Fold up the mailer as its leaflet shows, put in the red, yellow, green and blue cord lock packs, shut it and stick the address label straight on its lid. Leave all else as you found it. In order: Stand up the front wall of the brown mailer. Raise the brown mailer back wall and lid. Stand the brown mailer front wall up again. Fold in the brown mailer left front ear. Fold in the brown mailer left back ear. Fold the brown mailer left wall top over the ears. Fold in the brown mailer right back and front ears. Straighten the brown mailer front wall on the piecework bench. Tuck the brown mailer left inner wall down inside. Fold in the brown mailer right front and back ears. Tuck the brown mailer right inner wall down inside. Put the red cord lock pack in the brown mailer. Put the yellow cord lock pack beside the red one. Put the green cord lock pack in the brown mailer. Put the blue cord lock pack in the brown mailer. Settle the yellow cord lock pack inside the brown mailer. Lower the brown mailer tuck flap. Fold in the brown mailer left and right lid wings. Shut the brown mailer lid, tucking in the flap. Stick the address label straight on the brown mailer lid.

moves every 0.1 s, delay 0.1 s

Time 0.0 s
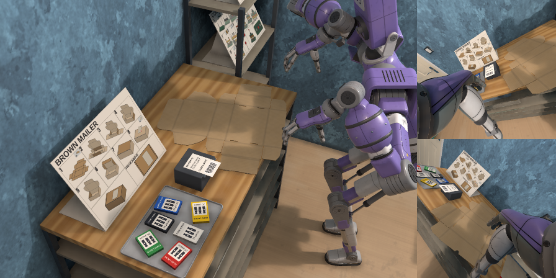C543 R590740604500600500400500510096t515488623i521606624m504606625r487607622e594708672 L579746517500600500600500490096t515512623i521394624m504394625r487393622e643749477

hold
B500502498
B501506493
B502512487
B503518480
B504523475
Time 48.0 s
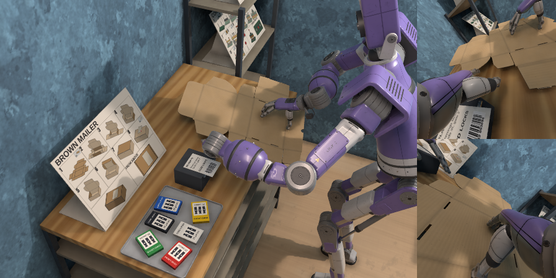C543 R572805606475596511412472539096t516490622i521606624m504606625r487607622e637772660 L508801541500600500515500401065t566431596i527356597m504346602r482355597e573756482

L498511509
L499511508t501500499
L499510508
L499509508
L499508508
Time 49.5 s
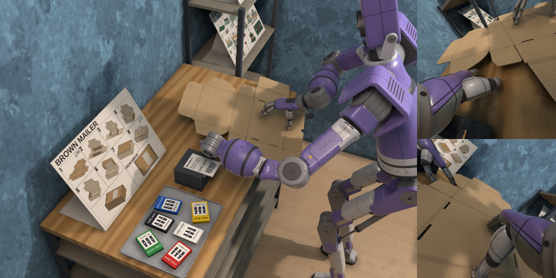C543 R572805606475596511412472539096t516490622i521606624m504606626r487607622e637772660 L507813554500600500515500401065t566431596i527356597m504346602r482355597e570762493

Rm500499500 L500500500
Lt501500499
hold
hold
hold
hold
hold
hold
Lt499500501
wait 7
Lt501500499
hold
Rm501499500
hold
hold
hold
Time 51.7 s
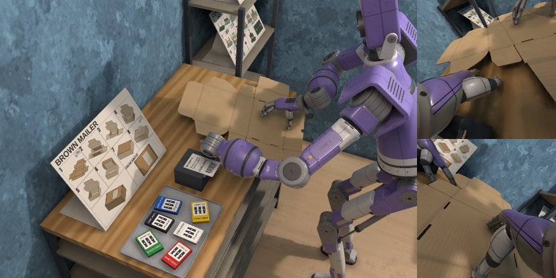C543 R572805606475596511412472539096t516490622i521606624m504606625r487607622e637772660 L507813554500600500515500401065t567431595i527356597m504346602r482355597e570762493

Rm500499500
hold
Lt499500501
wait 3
R499506501500500500500
R498508501499500499500
R498508501499500497500t503502500
R497507501499500496500m500499501
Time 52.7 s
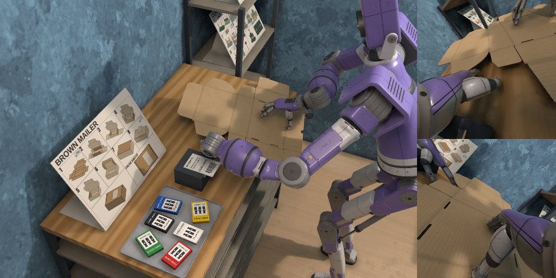C543 R571806606476597510412474539096t516490622i521606624m504607625r487607622e637772661 L507813554500600500515500401065t566431596i527356597m504346602r482355597e570762493

R497508501498501496500 Lt501500499
R497508502498501496500
R497508502498500496500
R497509502498500495500
R497509502498501495500
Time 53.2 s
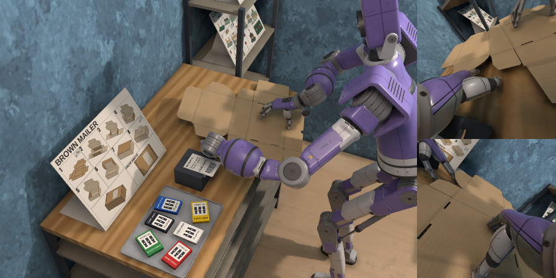C543 R571807607484599506410483540096t515489622i521606624m504606625r487607622e636771661 L507813554500600500515500401065t567431595i527356597m504347602r482355597e570762493

R497509502498501495500
R497509501498500495500
R498508501498500495500
R498509501499500496500 Lt499500501
R498509501499501496500m501500501
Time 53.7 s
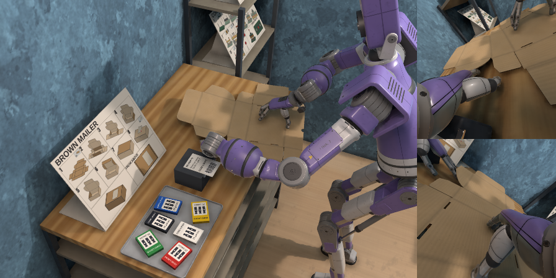C543 R570807607494600502409494540096t516489622i521606624m503606625r487607622e635770661 L507813554500600500515500401064t567431595i527357598m504347603r482355597e570762493

R498509501498501496500
R499509501498500496500t503503501m501501501
R500510501498500495500
hold
R500510501m501503501
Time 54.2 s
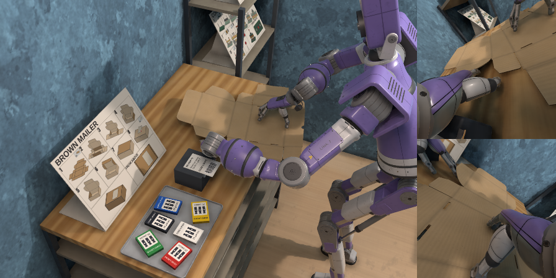C543 R570807607499600500409499541096t517490622i521606624m504605625r487607622e634770660 L507813554500600500515500401064t566431596i527357598m504347602r482355597e570762493

Rt501502500
Lt501500499
Rt500502500m501504501 Lm501500500
Rm501505502
R500509501
hold
Rt499500501m501506501
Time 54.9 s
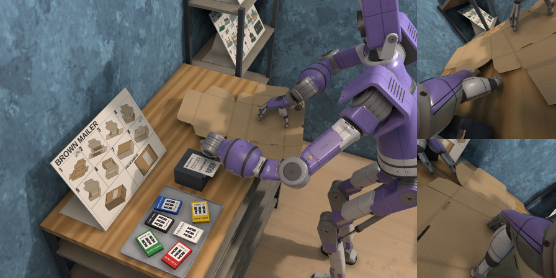C543 R569807607499600501409499541096t518491622i521606624m504604626r487607622e633770660 L507813554500600500515500401064t567431595i527357598m504347603r482355597e570762493

Rm501507500 Lm500500499
Rm502508500
Rt499500500 Lt499500501m500499498
R501510500498499496500m502509499 Lm500498498
Rt498500499
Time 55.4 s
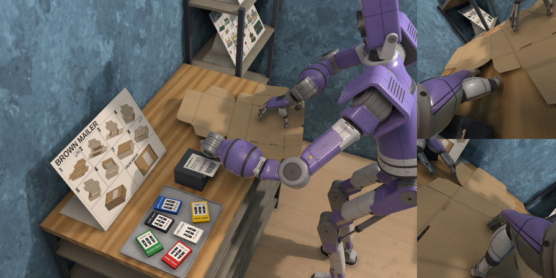C543 R569807607499600501409499541096t518492623i521606624m504604626r487607622e633770660 L507813554500600500515500401064t567431596i527356597m504349604r482355597e570762493

R500510501m502509499
R500510501m502509499
hold
hold
hold
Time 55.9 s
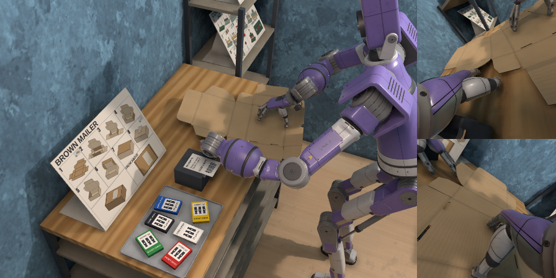C543 R569807607499600500409500541096t517492622i521606624m505609625r487607622e633770660 L507813554500600500515500401064t566431596i527356597m504348603r482355597e570762493

Rm501505500 Lt501500499
Rm500504500
Rt498500500
Rm500503500
hold
Rm500502500
hold
Rm501501501
R501510501 Lt499500501
Rm501500501
hold
hold
Rm500499502
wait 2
Rm501498502
Rt498501500 Lt501500499
L498499502
Rm501498502 L495497505500501500500
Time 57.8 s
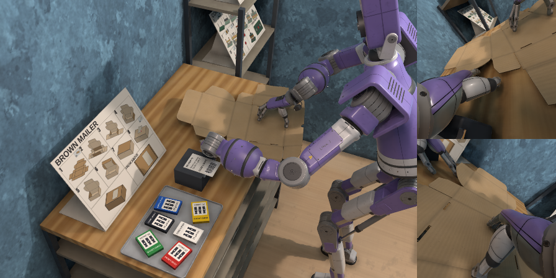C543 R569807607499600500409499541096t516492622i521606624m504608625r487607622e633770660 L507813554500600500515500401064t566431596i527356597m504348603r482355597e570762493

Rm501497501 L494495506500502500500
L495493504500502500500
Rm501496502 L495490503500502500500m500499499
Rm501495502 L495488503501502500500
Rt497500500 L496488503501503500500
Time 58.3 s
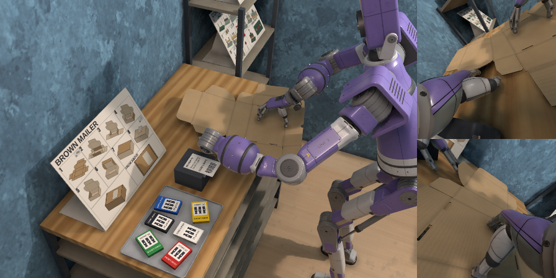C543 R569807607499600500409500541096t516492622i521606624m503609625r487607622e633770660 L505810555500600499512499401064t567431595i527358599m504347603r482355597e568761496

Rm502494502 L496487503500504500500t499500501
L498487502500504499500
Rm502494502 L499485501500504500500
L502485500500505500500
Rm502493502 L503484500501505500500
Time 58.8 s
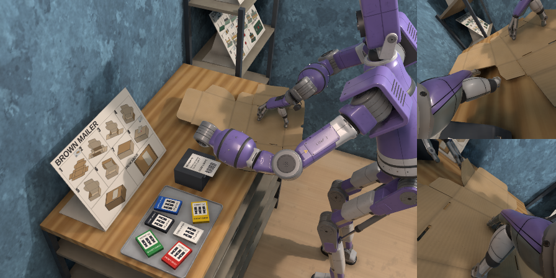C543 R569807607499600500409499541096t516492622i521606624m504608625r487607622e633770660 L503803556500600500505499400064t566431596i526358599m504347602r482355597e565758498

L504485500501505499500
L505486500500505499500
Rt496501500 L505487500500505500500
Rm502492503 L506487500501505500500t501500499
L506488500501505500500
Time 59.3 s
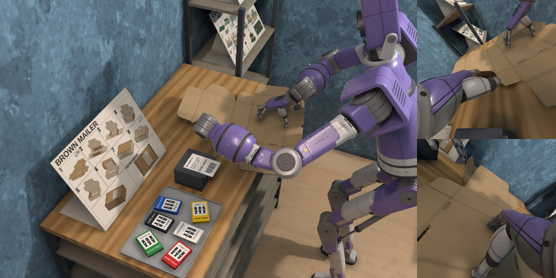C543 R569807607499600500409499542096t516491622i521606624m504608625r487607622e633770660 L506794556500600499495499400063t566431596i527357597m503349604r482355597e564755497

L506489500500505500500
L505493499499504499500
Rm502491502
hold
hold
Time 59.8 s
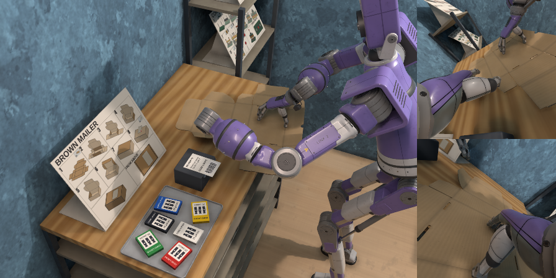C543 R569807607499600500409499542096t515492622i521606624m504608625r487607622e633770660 L509789556500600499488499401064t567431595i527356597m504347602r482355597e563754495

Rm502491502
Rt498501500 Lt499500501
Rm502490502
hold
hold
hold
hold
Rm502489502
hold
Lt501500499
hold
hold
Rm501489503
hold
Rm501488503
hold
Rt499501500
Lt499500501
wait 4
Rm502487502
hold
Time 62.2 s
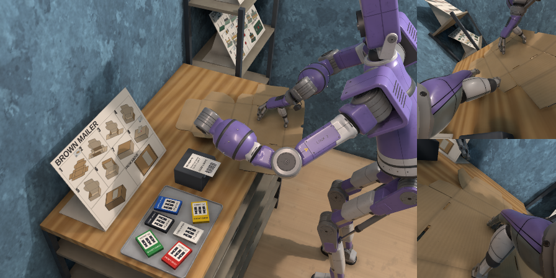C543 R569807608499600500409499541096t515491622i521606624m504607625r487607622e633770660 L509789556500600499488499401065t566431596i527356597m504347602r482355597e563754496

hold
Rm501487502 Lt501500499
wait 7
Lt499500501
hold
Rm501486503
Rt500501501
hold
Rt500501500
Rm501487502 L499500498500499500500
L498502490500496500500
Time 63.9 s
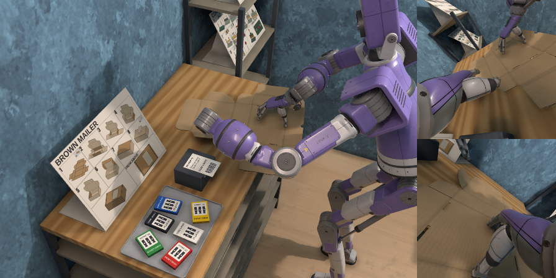C543 R569807608499600500409499541096t515491623i521606624m504606625r487607622e633769660 L509789556500600499488499401065t566431596i527356597m504347602r482355597e563754496

L496504482500493500500t501500499
L496505478501491500500
L497505478501490500500e510497479
L497505478500491500500
L496505480499492500500
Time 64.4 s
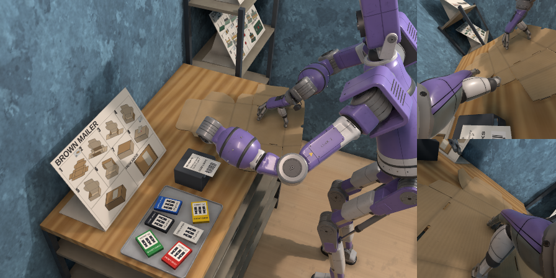C543 R569807608499600500409499541096t515491622i521606624m504606625r487607622e633769660 L508791548500600500500500400065t567431595i527356597m504347602r482355597e567753488

L497503489500495500500
hold
hold
Lt499500501
hold
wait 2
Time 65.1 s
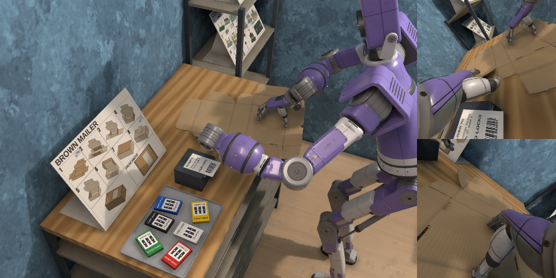C543 R569807608499600500409499541096t515491622i521606624m504607625r487607622e633769660 L506792541500600500509500400065t566431596i527356597m504347602r482355597e570753484

R504509499
R504507499
R503506499499500497500
Rt500500501
R504505498499499499500t500498501 Lt501500499
R504505498500499500500
R504505499501500501500t500499500
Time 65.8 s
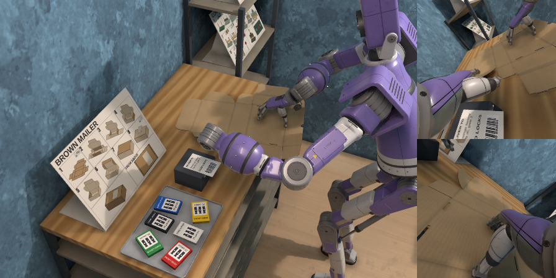C543 R569807608499600501409498541096t515492623i521606624m505604626r487607622e634769660 L506792541500600500509500400065t566431596i527356597m504347602r482355597e569753484

R504505499501500503500m500497500
R504504499502500504500m499500499
R504504499503500505500m499503499
R504504498503500506500t500499499m499504499
R504504499503500507500m499506500
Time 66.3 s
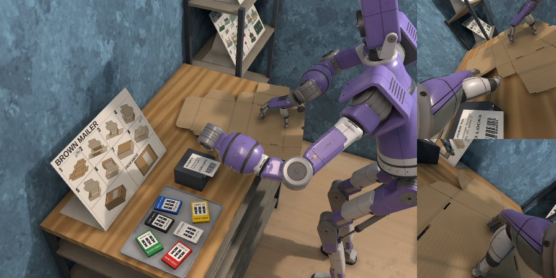C543 R570806607492600504409491541094t515493624i521606624m505597626r487607622e635770660 L506792541500600500509500400064t567431595i527356597m504347602r482355597e570753484

R503504499503500507500m499507500 Lt499500501
R503504499504500506500t501499500m500506500
R502505500504500506500m500505499
R502505500503500506500m500504499
R502505500502500505500t502499500
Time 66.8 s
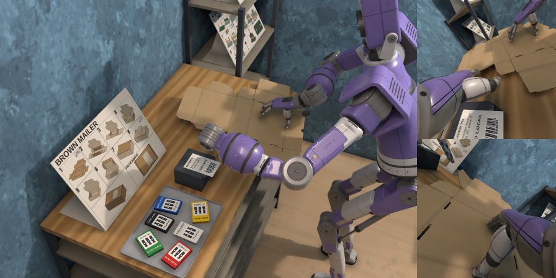C543 R570806607480598509411478540096t515493623i521606624m504605626r487607622e637772660 L506792541500600500509500400065t566431596i527356597m504347602r482355597e569753484

R502505500502500504500m500502500
R501505500502500503500
R501505500
Lt501500499
hold
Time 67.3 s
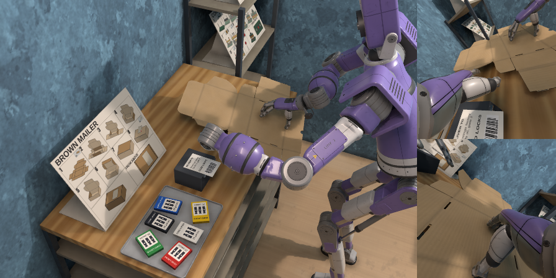C543 R571805607475596511412472539096t515493623i521606624m504607625r487607622e638773660 L506792541500600500509500400065t566431596i527356597m504347602r482355597e569753484

Rm501500500
hold
hold
hold
Rt502499500
Rm500499500
Lt499500501
hold
hold
Rt503498500m501498501
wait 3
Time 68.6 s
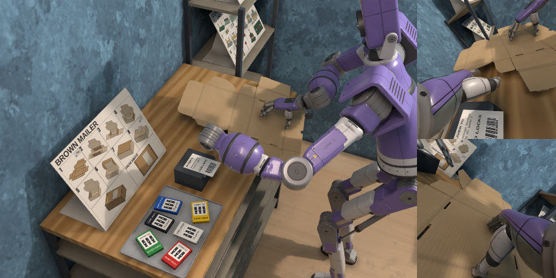C543 R571805607475596511412472539096t516493623i521606624m504607625r487607622e638773660 L506792541500600500509500400065t566431596i527356597m504347602r482355597e569753484

hold
Lt501500499
Rm500498501
Rt503499500
hold
hold
Rm500497500
hold
hold
Rm500498500 Lt499500501
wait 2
